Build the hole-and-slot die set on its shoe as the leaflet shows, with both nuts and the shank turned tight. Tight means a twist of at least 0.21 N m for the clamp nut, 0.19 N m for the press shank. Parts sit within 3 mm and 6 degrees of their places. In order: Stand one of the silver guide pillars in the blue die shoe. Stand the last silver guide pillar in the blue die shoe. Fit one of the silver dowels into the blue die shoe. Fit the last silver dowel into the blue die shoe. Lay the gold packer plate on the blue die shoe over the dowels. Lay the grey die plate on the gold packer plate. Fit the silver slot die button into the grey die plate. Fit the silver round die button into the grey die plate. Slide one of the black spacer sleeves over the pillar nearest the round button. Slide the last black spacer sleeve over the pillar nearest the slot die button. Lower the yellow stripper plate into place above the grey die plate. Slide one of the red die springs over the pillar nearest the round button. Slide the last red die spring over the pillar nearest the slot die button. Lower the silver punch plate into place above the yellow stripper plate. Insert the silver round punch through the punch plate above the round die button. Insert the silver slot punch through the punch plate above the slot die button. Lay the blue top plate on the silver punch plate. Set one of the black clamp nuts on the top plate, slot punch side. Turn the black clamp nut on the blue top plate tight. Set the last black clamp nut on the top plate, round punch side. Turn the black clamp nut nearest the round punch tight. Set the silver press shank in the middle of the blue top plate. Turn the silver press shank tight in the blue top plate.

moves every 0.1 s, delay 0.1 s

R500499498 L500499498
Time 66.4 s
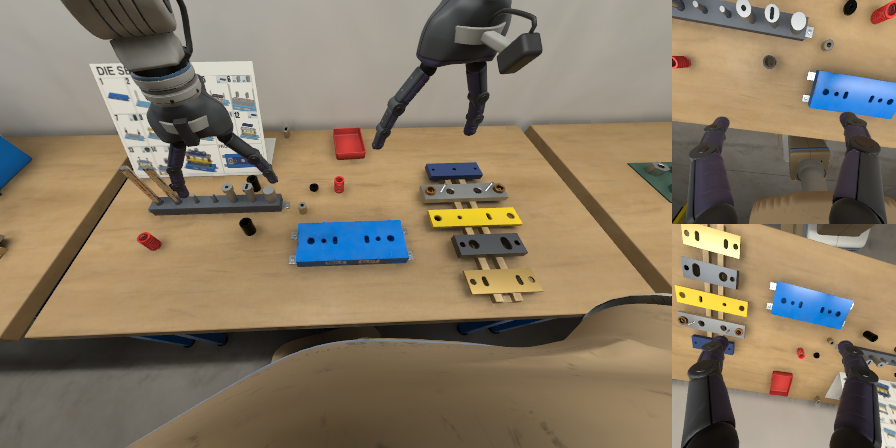C557 R533550322500600500403500477127t500426646i500574647e579476288 L453570315500600500597500523126t500575646i500426647e420491271 E487556

R499496499e499502506 L500496498
R499489499e500501513 L500490498e501494502
R500481498e501497518 L499481499e500487502
R500474498e499490515 L499474499e501481502
R500471498e496482506 L500471499e503479501
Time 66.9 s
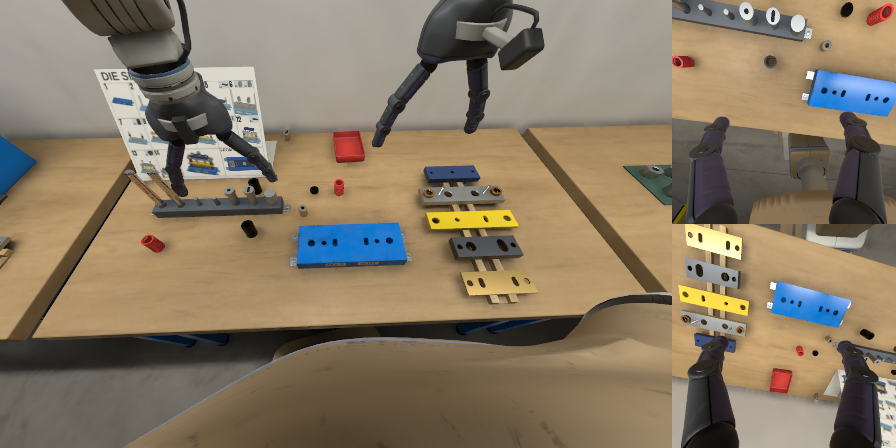C557 R533550322500600500403500477127t500426646i500574647e580480292 L453569315500600500597500523126t500575646i500426647e420492271 E487556

R500474498e496479501 L500474498e503480501
R499477498e496479500 L500476498e502481502
R499479499e497480501 L499479498e501483503
R499481499e498481503 L499482499e500484504
R500489499e500487504 L500490499e499491505
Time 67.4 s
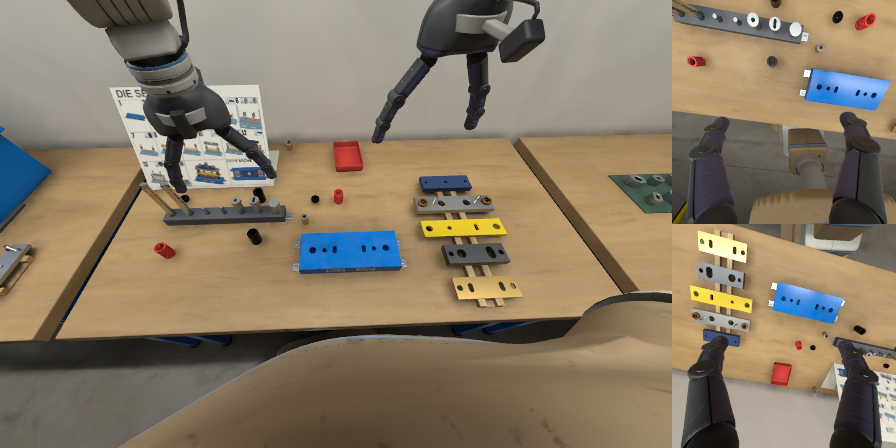C557 R532549323500600500403500477127t500426646i500574647e579480294 L453569316500600500597500523126t500575646i500426647e420492273 E487556

hold
hold
L499498498
hold
hold
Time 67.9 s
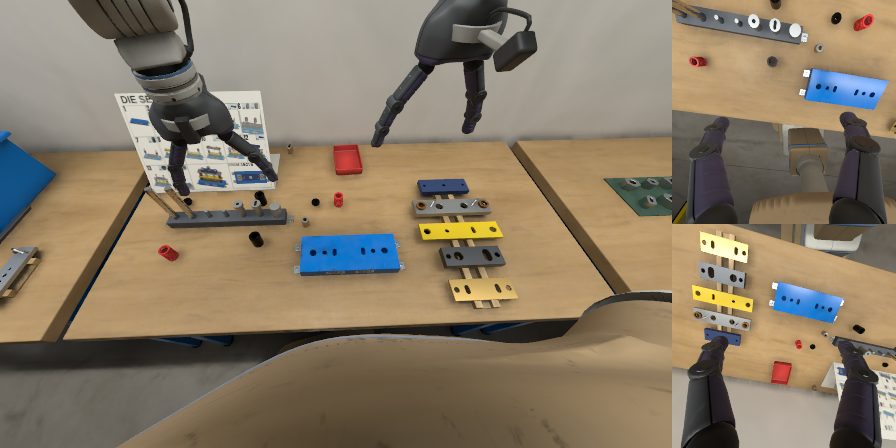C557 R533550323500600500403500477127t500426646i500574647e579481295 L453570316500600500597500523126t500575646i500426647e419494274 E487556

R499499498 B502495493
B505484477
B508472459
B510464448
B511462445
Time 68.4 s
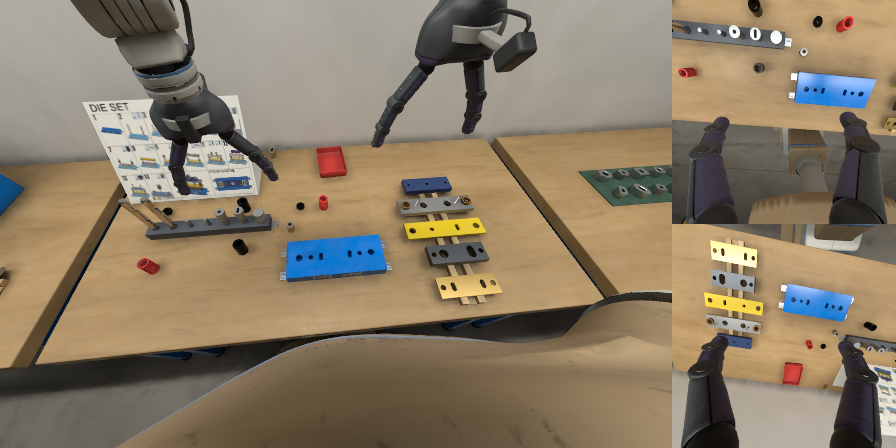C556 R533550324500600500403500477127t500426646i500574647e578481296 L454570317500600500597500523126t500575646i500426647e419494272 E487556

B510468454
B506481473
hold
hold
hold
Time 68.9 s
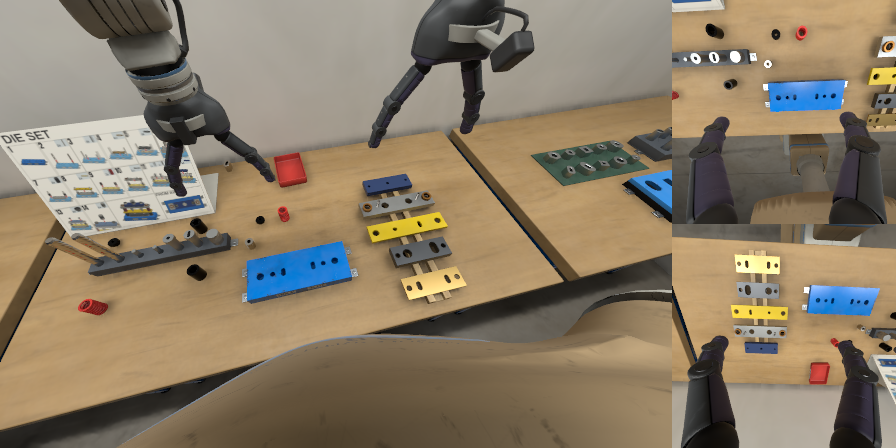C557 R531550323500600500403500477127t500426646i500574647e577481294 L452570316500600500597500523126t500575646i500426647e417493273 E487556

hold
hold
hold
hold
hold
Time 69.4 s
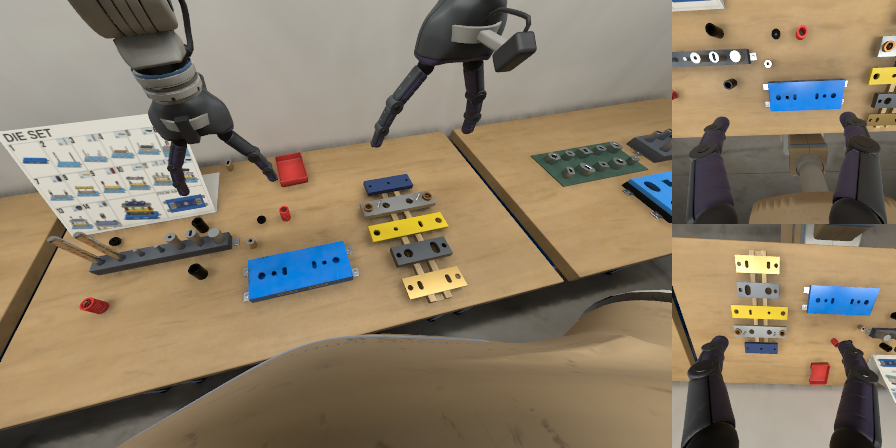C557 R532551323500600500403500477127t500426646i500574647e579481295 L453570316500600500597500523126t500575646i500426647e419493273 E487556

hold
hold
R507504499500497500500e505501499 L492501498500495500500t500495500i500506500
R515511500500493500500e512501497 L481504498500489499500t500488500i500512500e486498495
R526521502500487500500e522502495 L466508497501481498500t500488500i500511500e474496490
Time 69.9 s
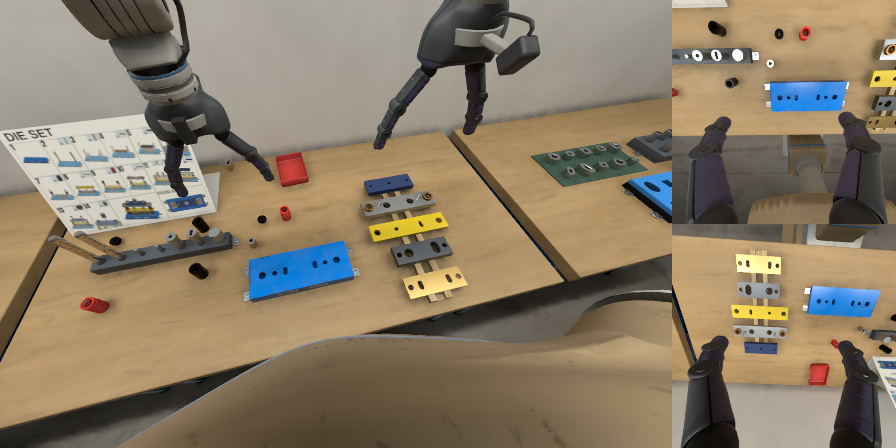C557 R534552323500600500403500474127t500426646i500574647e580481295 L451571316500600500596500528124t500571646i500430647e418494273 E487556

R535529503500483500500e530508498 L454510496501473498500t500490500i500511500e466497486
R541533503500480500500e535515502 L447512496501469498500t500493500i500511500e461504487
R543534504501480500500e534519503 L445513497500468498500t500495500i500511500e460510488
R543534504501480500500e533522503 L445514497500468498500t500495500i500511500
R543534504500480500500e531525503 L446513496501468498500t500494500i500511500
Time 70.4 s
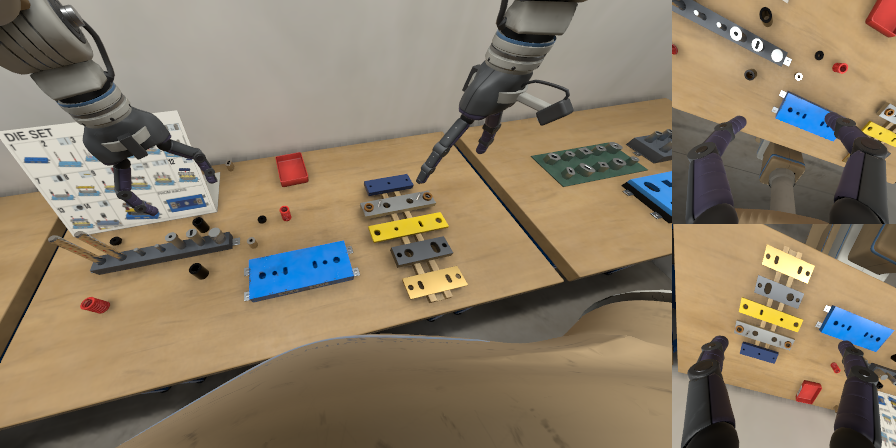C557 R554568326499600500417499445127t500426646i500574647e596486294 L426577315504600501571496570091t500556646i500448647e401494267 E487556

R543534504500479499500 L446513496501468498500t500493500i500511500
R542533503501480499500 L446513496501468498500t500492500i500511500
R539531503501481499500 L444513496500467498500t500492500i500512500
R534527503501484499500 L445513497499468498500t500492500i500512500
R523520502501489499500 L446514497499468497500t500492500i500512500
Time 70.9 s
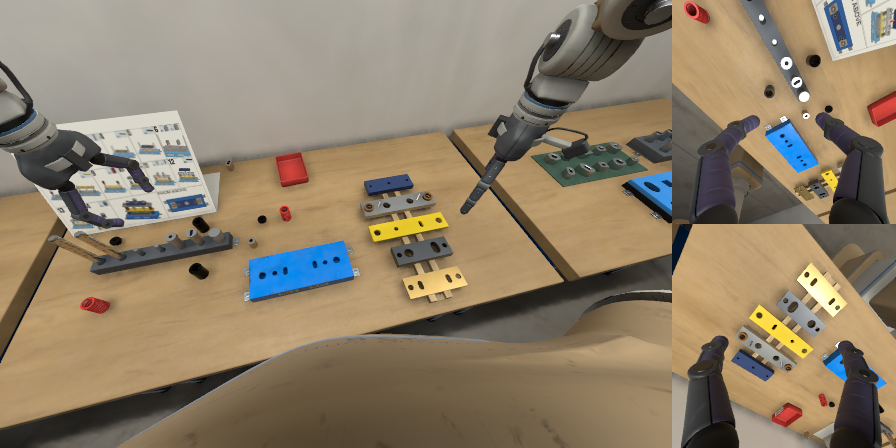C556 R575586329499600499441499419127t500426646i500574647e612499293 L398585314506600505520494598063t500545646i500465647e383503259 E487556

R513512501501495499500 L446513497499469497500t500490500i500506500
R505504499501498499500 L446513496499469497500t500488500i500505500
R501500499 L446513497499468498500t500488500
R500499499500500500500 L446513497499468498500t500496499i500508498
L448513497500469497500t500488496i500520493
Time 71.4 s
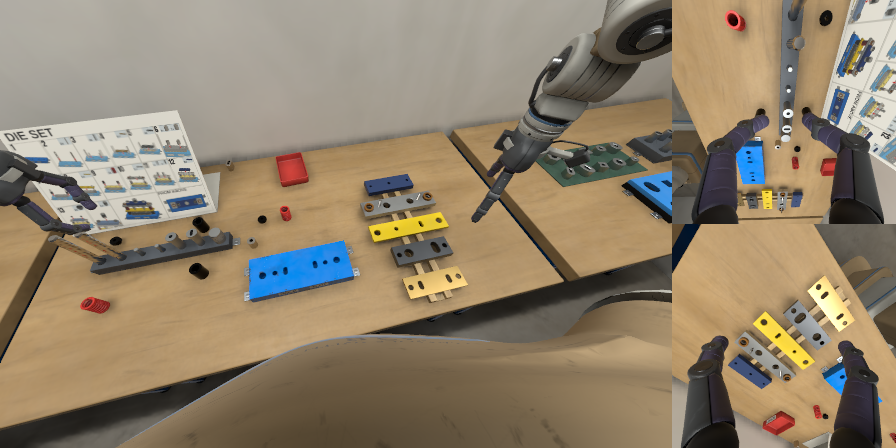C556 R580591330500600500448500415127t500426646i500574647e616504293 L370592313509599507463497593036t500528647i500475647e376511255 E487556

L455515498500473498500t500497500i500499500
L463516498500478499500
R500498499 L480515499500488500500
L492513499500495500500
L500507499
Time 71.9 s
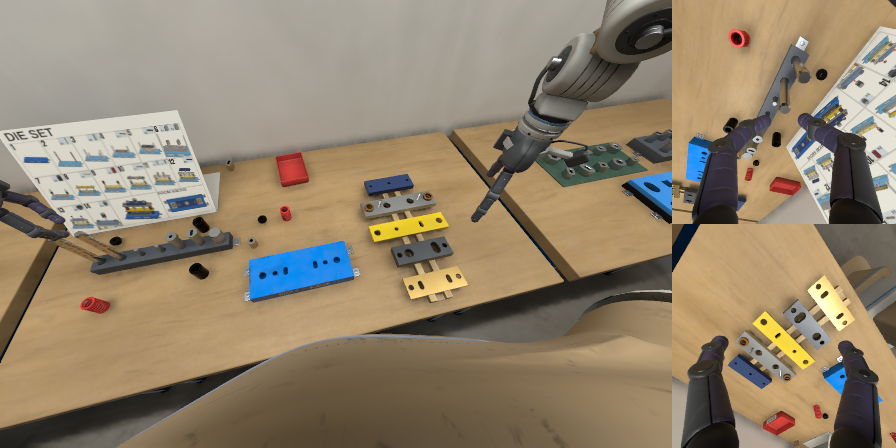C557 R580591330500600500447500415127t500426646i500574647e616504293 L352601312510599509431500573032t500525646i500477646e376521260 E487556

hold
hold
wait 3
L502498498
R501498498
L502498497
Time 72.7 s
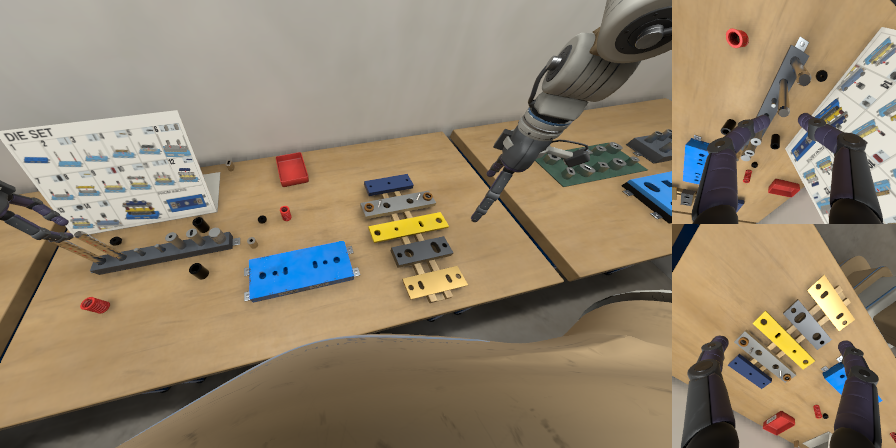C557 R580591330500600500447500415127t500426646i500574647e616504293 L352602312510599509431500573032t500525646i500476647e376522260 E487556

hold
hold
hold
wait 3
L502504500
L503510501
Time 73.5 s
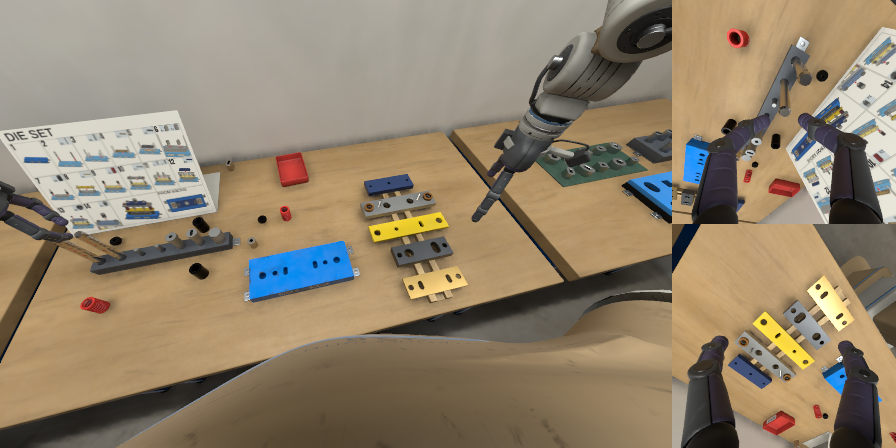C557 R580591329500600500447500415127t500426646i500574647e616504293 L352602312510599509431500573032t500525646i500476647e376522260 E487556

L503515501
L502517500
L501515499
L500510499
L501505498
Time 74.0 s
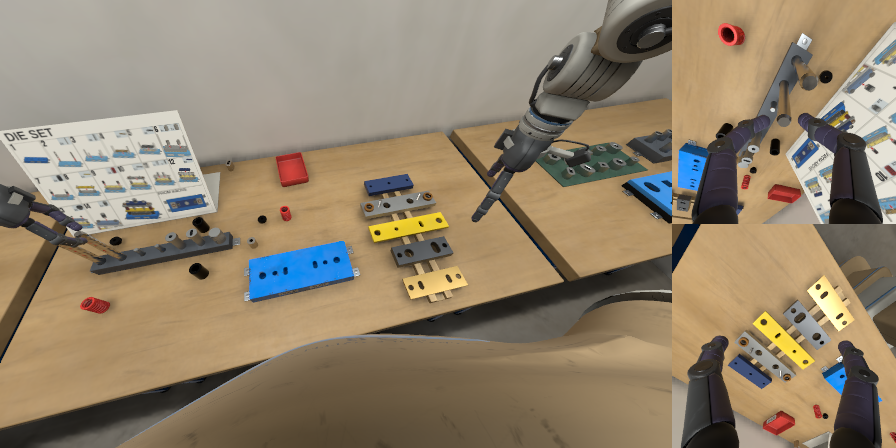C557 R580591329500600500447500415127t500426646i500574647e616504292 L352609313510599509431500573033t500525646i500476647e376526261 E487556

hold
hold
hold
Lt500494500i500505500
hold
Lt500494500i500505500
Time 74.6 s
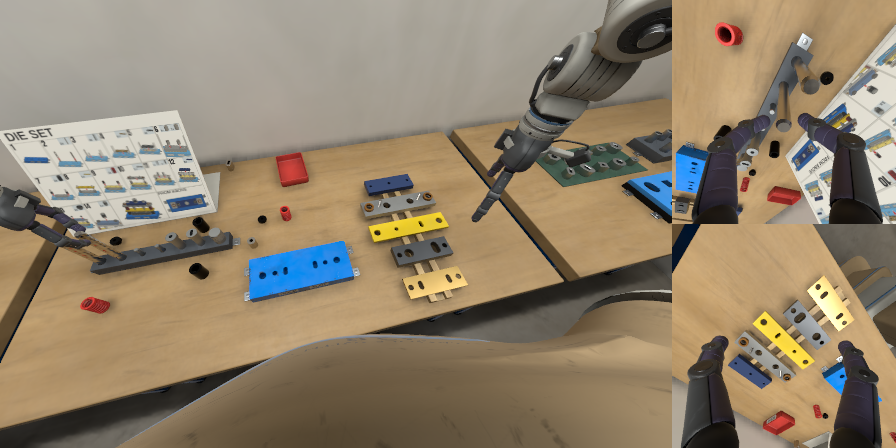C557 R580591329500600500447500415127t500426646i500574647e616504293 L352611313510599509431500573027t500522646i500478647e376527261 E487556

Lt500494500i500505500
Lt500495500i500505500
Lt500494500i500505500
Lt500499500i500501500
Lt500493497i500510496
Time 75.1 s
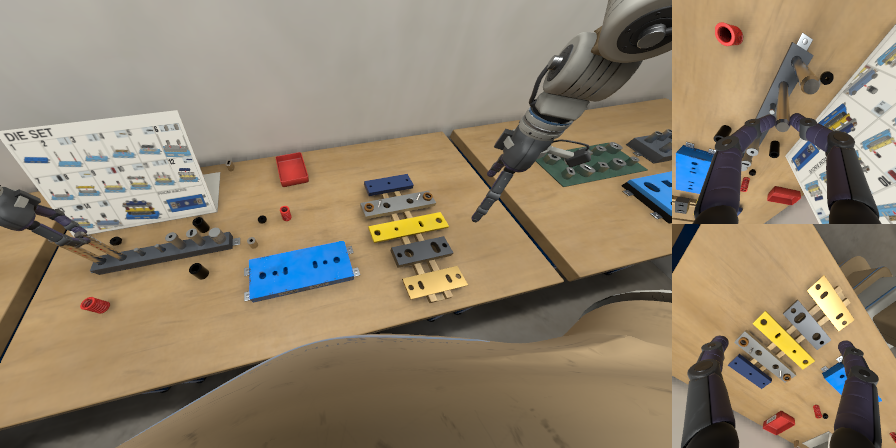C557 R580591329500600500447500415127t500426646i500574647e616504293 L352611313510599509431500573015t500515647i500483647e375527261 E487556

Lt500487493i500521490
Lt500482491i500527487
hold
hold
Lt500483492
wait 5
L501494498
L501486498
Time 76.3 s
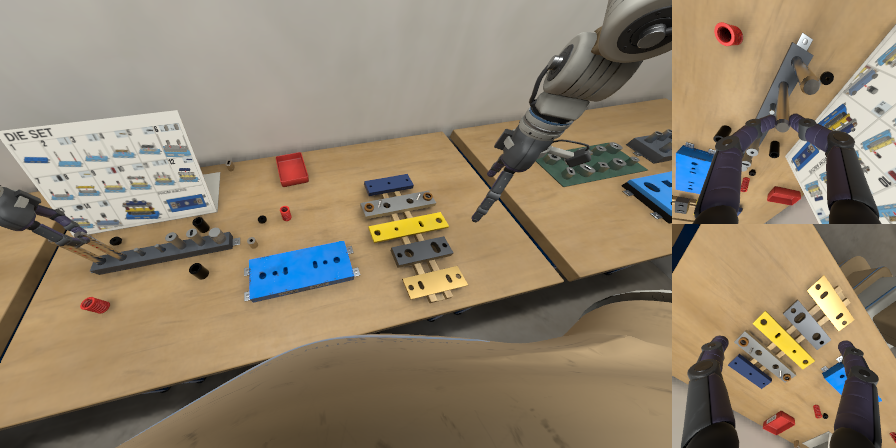C557 R580591329500600500447500415127t500426646i500574647e616504292 L352611313510599509431500573012t500513646i500485646e376527261 E487556

L501477498
L502470498
L508463497
L519458496
L533464494
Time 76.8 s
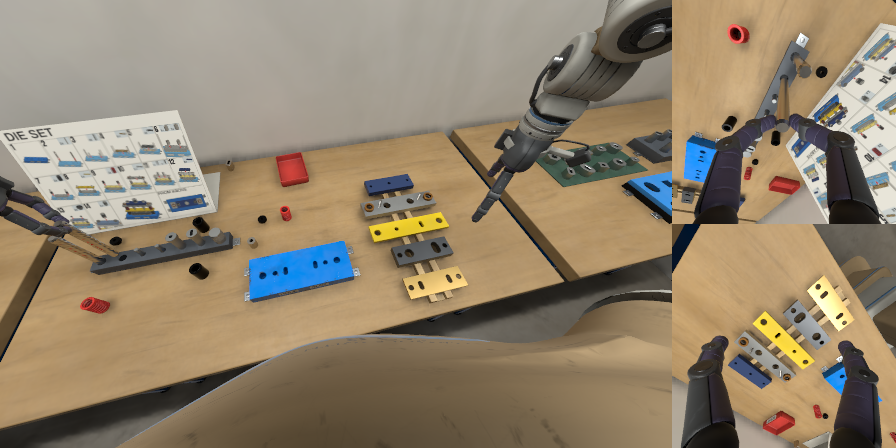C557 R580591329500600500447500415127t500426646i500574647e617504292 L354598313510599510431500573012t500513646i500485646e376521260 E487556

L548479491e490484478
L557493490e490491480
L560500490e495494488
L560502491e499497496
L560503491e503498503
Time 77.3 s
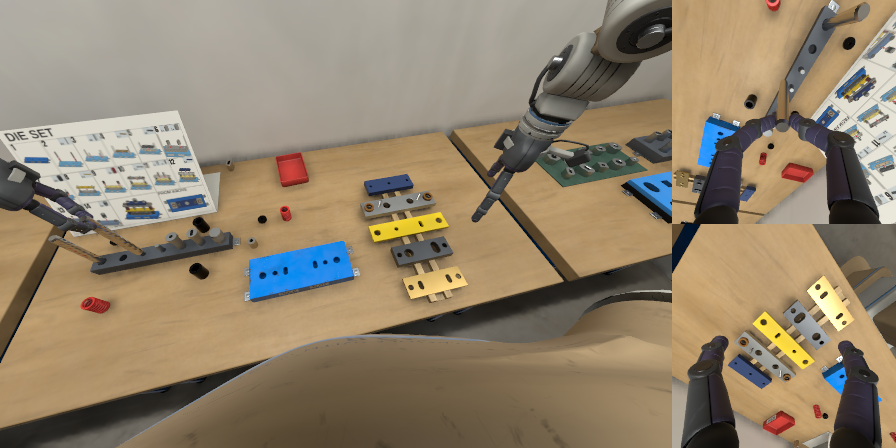C556 R580591329500600500447500415127t500426646i500574647e616504293 L379591310509599510431499573012t500513646i500485646e371513250 E487556

L560503491e506499509
L560504491e509499514
L559504491e512499518
L559503491500500499500e516498522
L559503491e520498525
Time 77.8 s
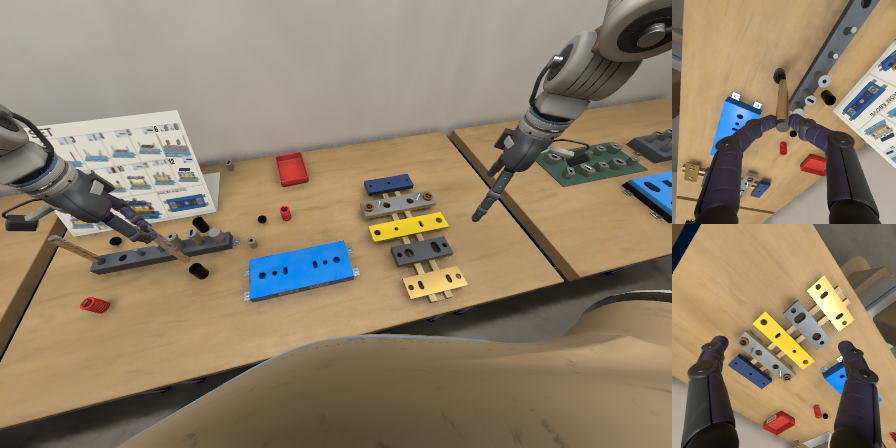C556 R580591329500600500447500415127t500426646i500574647e616504293 L409594306509599510431499573012t500513646i500485646e374512253 E487556

L560503491e524499528
L559503491e529498529
L558503491e533497529
L555505491e535499528
L547508492e533503525
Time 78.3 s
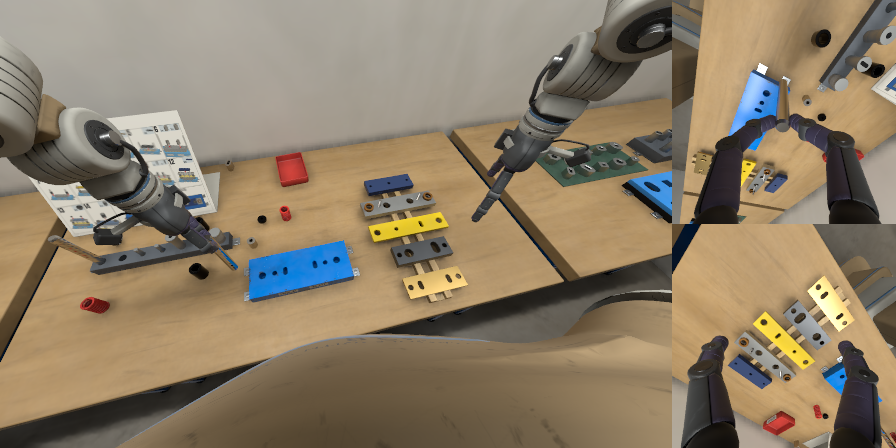C557 R580591329500600500447500415127t500426646i500574647e616504293 L439596302509599510431499572012t500513646i500485646e387510267 E487556

L533510494
L516512496
L504510498
hold
R499498498
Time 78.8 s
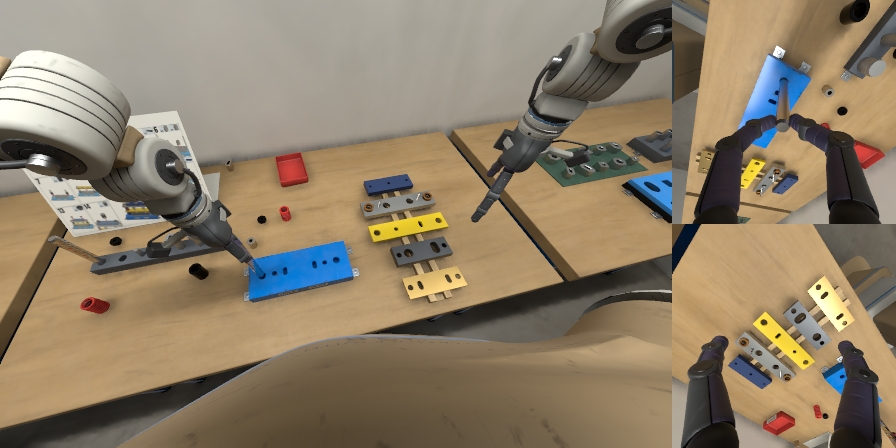C557 R580591329500600500447500415127t500426646i500574647e616504293 L451603300510599510431500572012t500513646i500485646e398513276 E487556

hold
hold
hold
hold
L497498499
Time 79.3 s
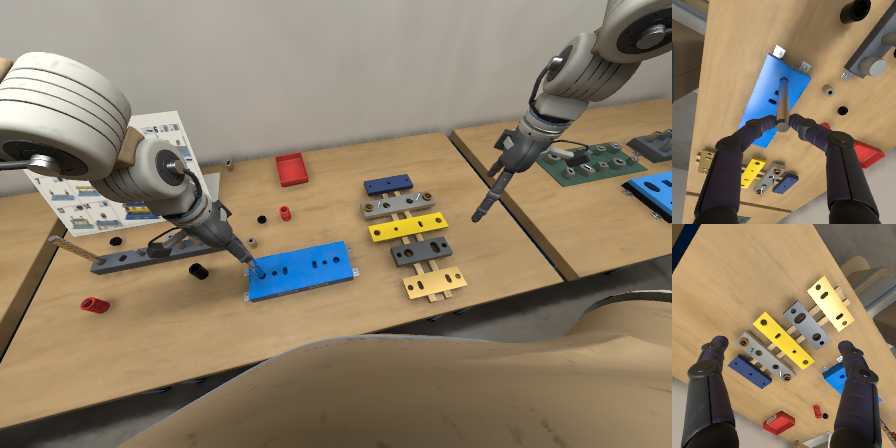C557 R580591329500600500447500415127t500426646i500574647e616504292 L451602301510599510431500573012t500513646i500485646e398513276 E487556

hold
hold
hold
hold
hold
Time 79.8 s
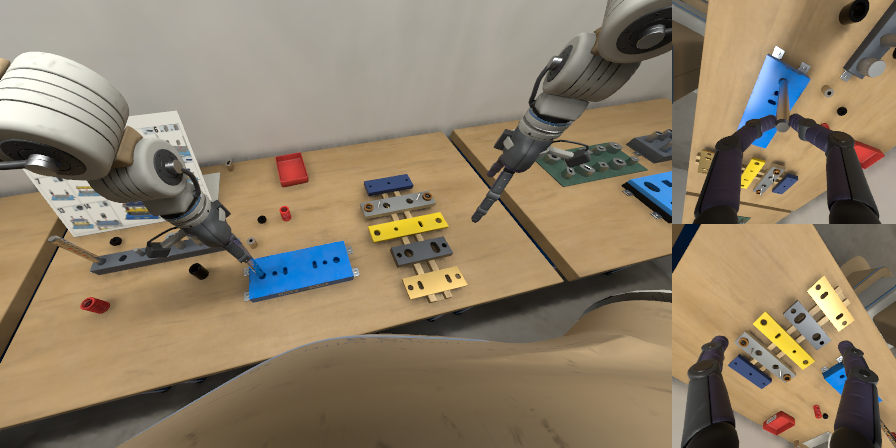C557 R580591329500600500447500415127t500426646i500574647e616504293 L451602301510599510431500573012t500513646i500485646e397513276 E487556

hold
L500502499
L501505499499500500500
L501506499
L500506499
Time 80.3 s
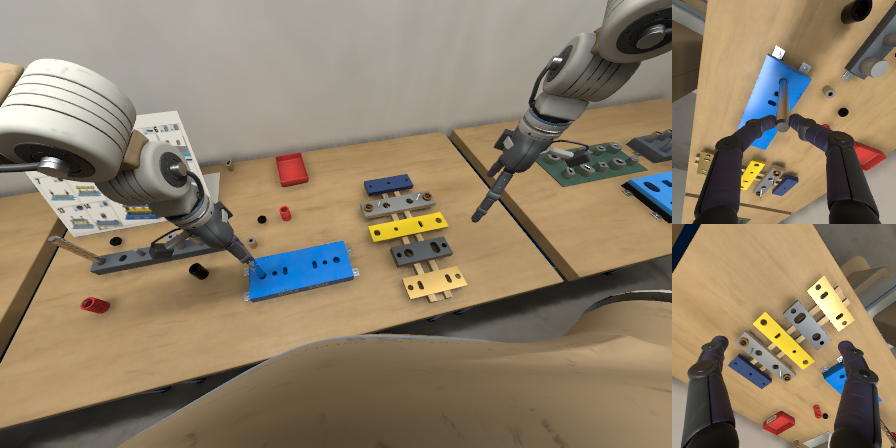C557 R580591329500600500447500415127t500426646i500574647e616504293 L451604301510599509431500573012t500513646i500485646e398514276 E487556

L499505499
L499503499
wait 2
L499498498
hold
L499499498
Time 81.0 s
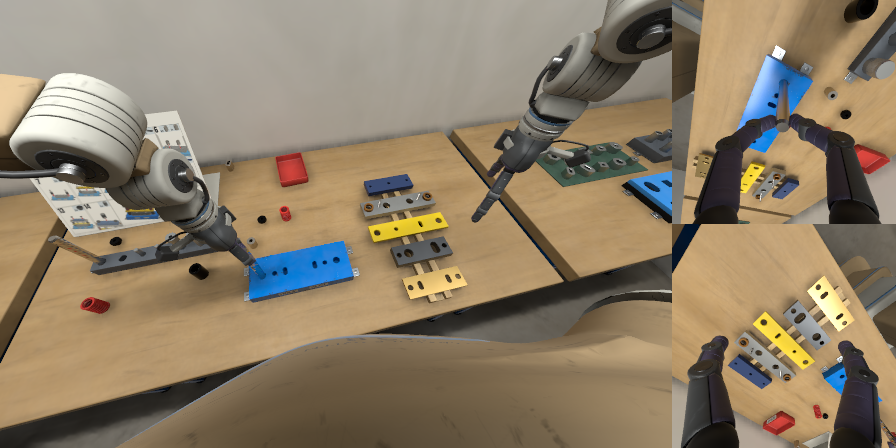C557 R580591329500600500447500415127t500426646i500574647e616504292 L451607301510599509431500573012t500513646i500485646e398516277 E487556

L499504499
L499508499
L500509498
L500507498
hold
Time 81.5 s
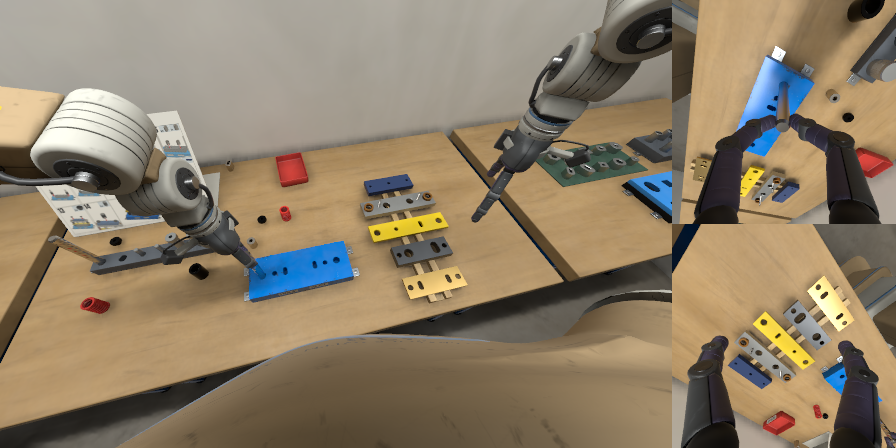C557 R580591329500600500447500415127t500426646i500574647e616504292 L451611301510599509431500573012t500513646i500485646e398519278 E487556

L499500499
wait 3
L499501498t500491497i500514495
Lt500500499i500501500
Lt500502500i500498500
Lt500504500i500496500
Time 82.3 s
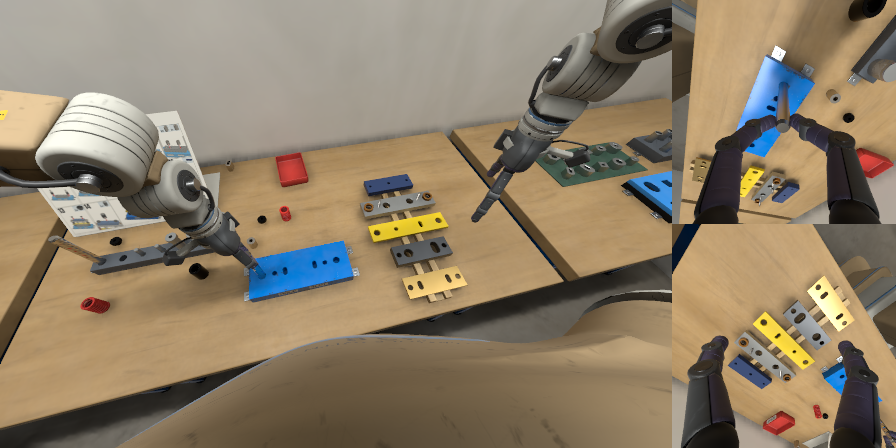C556 R580591329500600500447500415127t500426646i500574647e616504293 L451611301510599509431500573014t500514646i500484646e398519278 E487556

Lt500508500i500493500
Lt500509500i500493500
Lt500505500i500497500
hold
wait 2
L499491499t500501500i500499500
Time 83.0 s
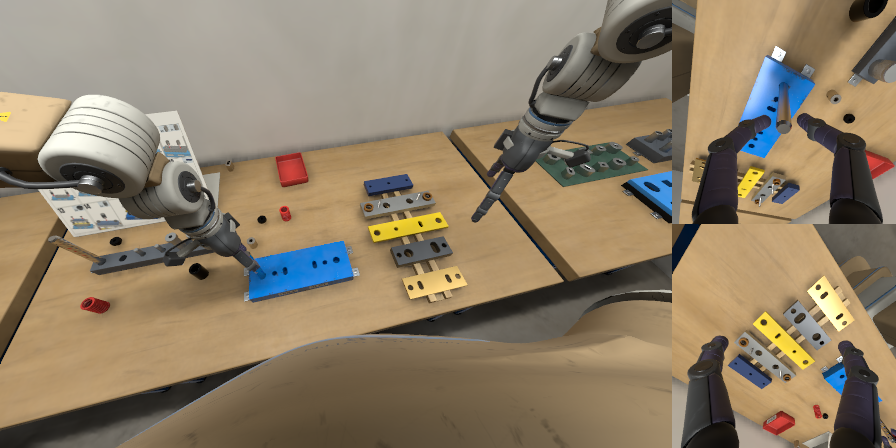C557 R580591329500600500447500415127t500426646i500574647e616504293 L451612301510599509431500573030t500524646i500477646e398520278 E487556

L499481499
L497471499
L492467499500499500500i500499500
L475473500501498499500e478483480
L456484502502497498500
